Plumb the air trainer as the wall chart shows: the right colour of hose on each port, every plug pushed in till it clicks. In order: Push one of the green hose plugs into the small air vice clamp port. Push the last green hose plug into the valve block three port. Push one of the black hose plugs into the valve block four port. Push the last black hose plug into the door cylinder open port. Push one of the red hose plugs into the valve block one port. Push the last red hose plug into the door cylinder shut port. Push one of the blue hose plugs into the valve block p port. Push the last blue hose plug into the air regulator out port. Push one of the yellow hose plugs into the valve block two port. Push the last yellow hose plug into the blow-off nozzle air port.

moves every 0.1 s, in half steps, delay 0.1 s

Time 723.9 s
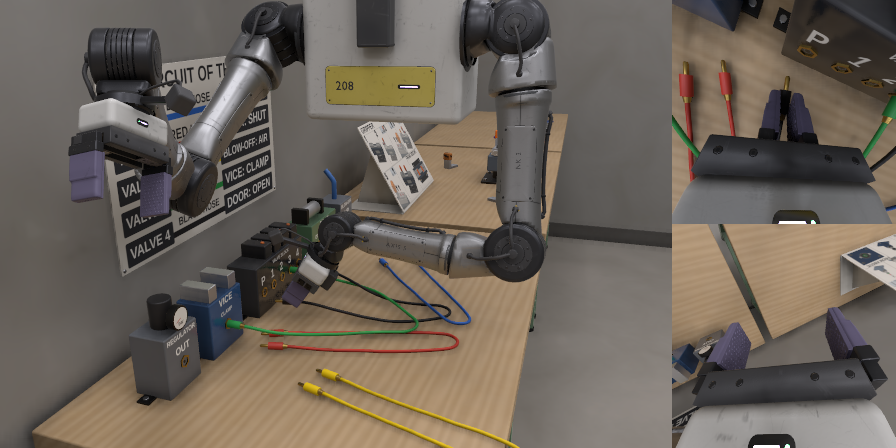C519 R438550421502587452457457421094e434563505 L477633536443582509515500599012e578597502

L547450560500508500500
L544474589500508500500
L541494601500510500500e515512549
L538502602500510500500e511510552
L536502601500510500500e511508556
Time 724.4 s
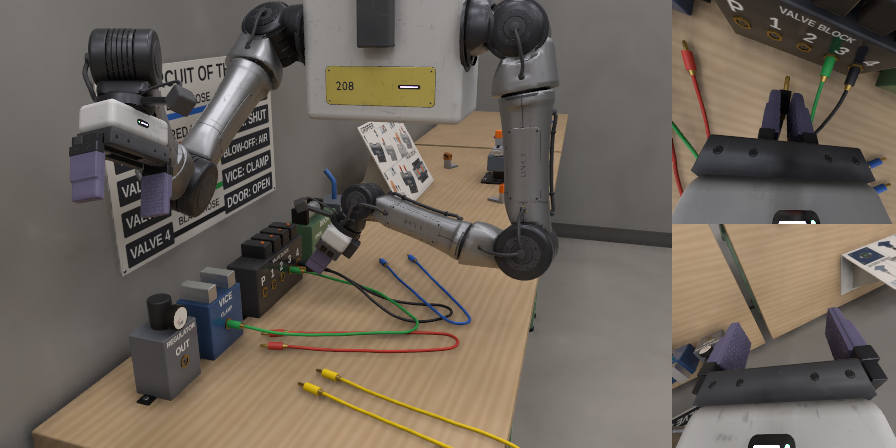C519 R438550421502588452457457420094e434563505 L489624555444582513523500597012e585599508

L537502604501510498500e512506559
L537502604500512500500e510504558
L535502603500510500500e509502560
L535502603500510500500e510500562
L537504604500510500500e510498562
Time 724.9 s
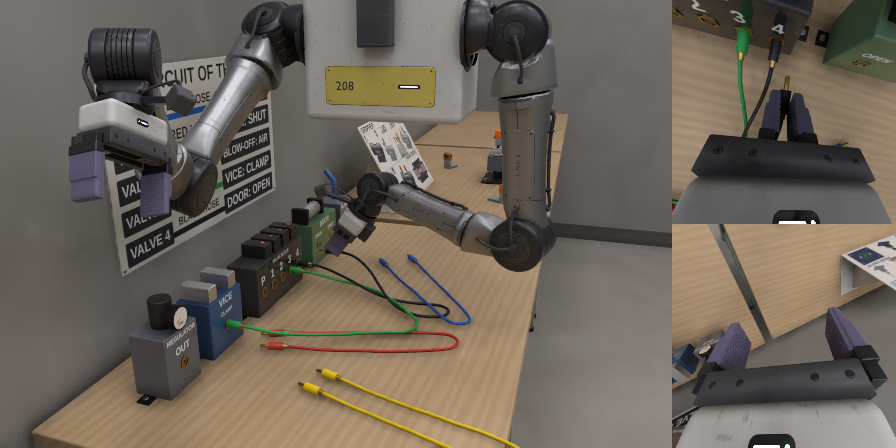C519 R438550421502588452457457421094e434563505 L499625582445582518532500595012e588600523

L532506601500508500500e506498562
L512520587e492496558
L491532571502502501500
L477532544
L479524521
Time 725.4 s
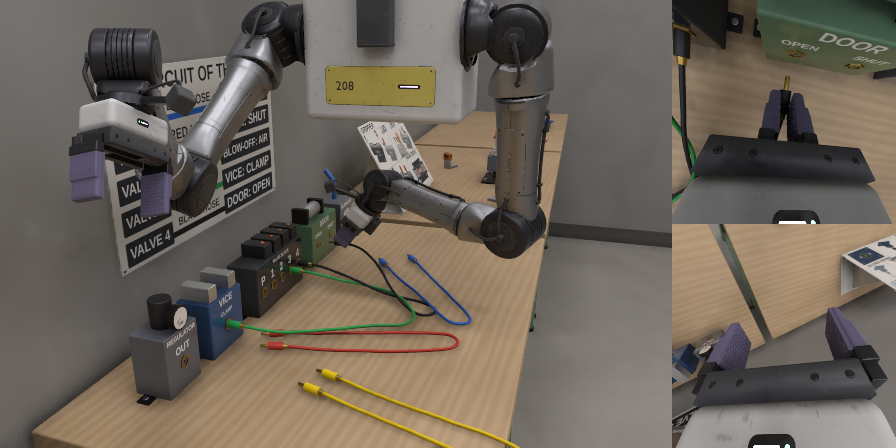C519 R438550421502588452457457421094e434563505 L502630605446581521537500593012e587599538

L487514505
L496506500
hold
hold
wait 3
L492498503499500497500
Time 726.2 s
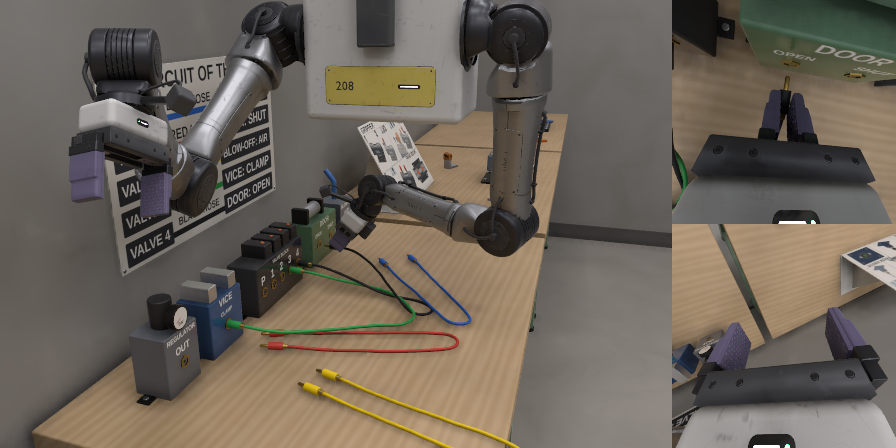C519 R438550421502587452457457421094e434563505 L500632606446581521537500593012e585599541

L486496507
L481496508499498497500
L483498508
L483498508500500500500
L483498508
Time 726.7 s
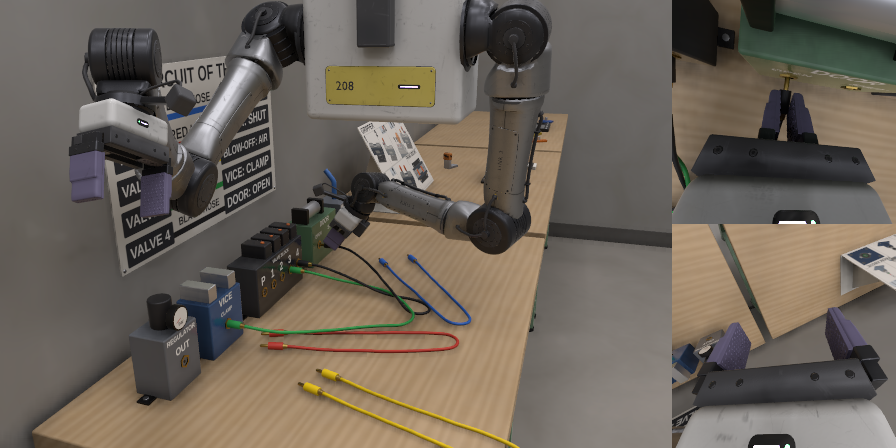C519 R438550421502587452457457421094e434563505 L496632608447583520536500593012e581599543

L479498508
L473496510503500504500
L469496510
L469492510502500505500
L468492511
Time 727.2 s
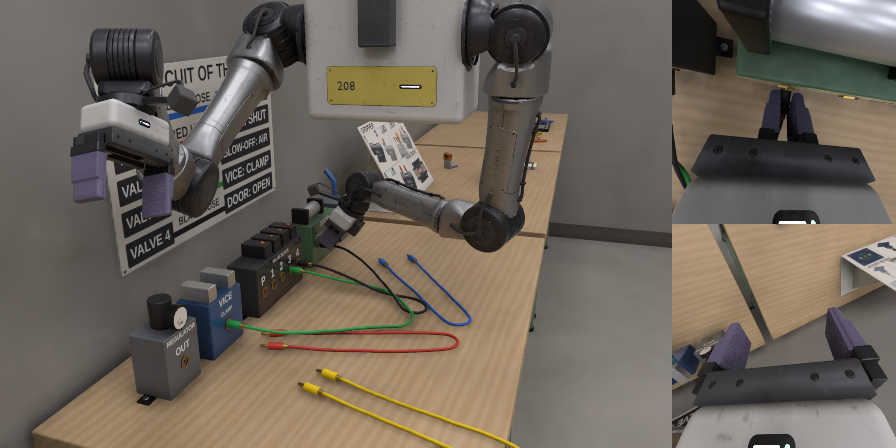C519 R439550421502587451457457421094e434563505 L494632609448583521537500593012e578598545

L474494508e486500498
L485494504
L492496503503498504500
L497498501501498503500
L503500499
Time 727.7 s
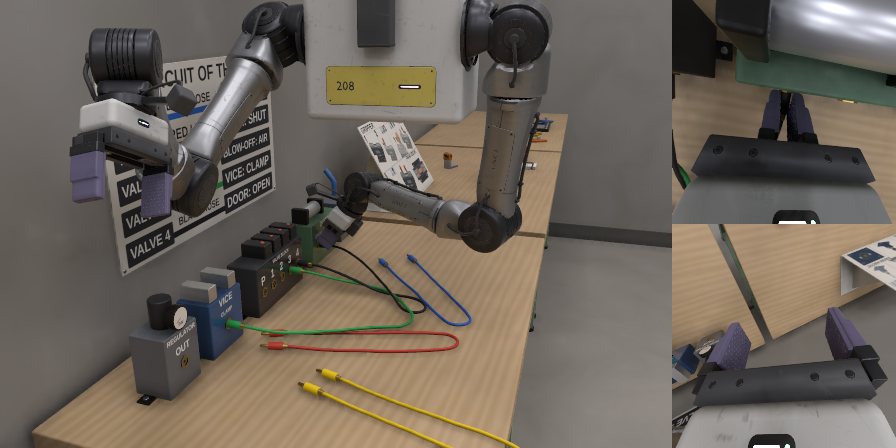C519 R438550421502587452457457421094e434563505 L493632609448583521537500593012e577599545

L503500499500500500500
hold
hold
L503500499500500500511
hold
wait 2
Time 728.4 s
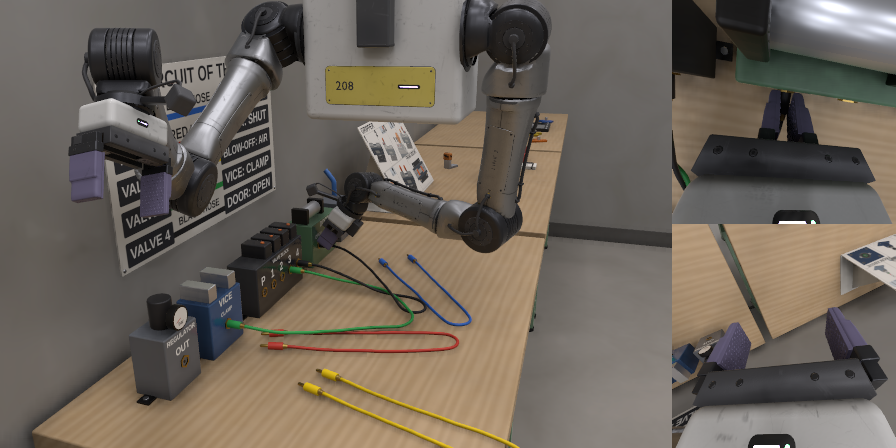C519 R438550421502588452457457421094e434563505 L493632609448583521537500593012e578599545

hold
hold
L503496499
L512480494
L521462488
